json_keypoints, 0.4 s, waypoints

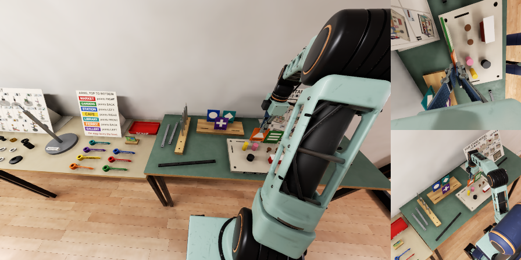R 504 -181 135, 0 0 -100, -100 0 0, 4. Base. Camera 0 140 618, 70 4 -72, 6 -100 0
{"arm": {"points": [503.3, -181.7, 254.8, 515.4, -181.5, 134.9, 491.8, -181.4, 134.8]}, "base": [0.0, 0.0, 0.000]}

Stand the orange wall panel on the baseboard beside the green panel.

{"arm": {"points": [503.7, -181.0, 248.1, 513.9, -180.7, 128.1, 493.9, -180.7, 128.1]}}
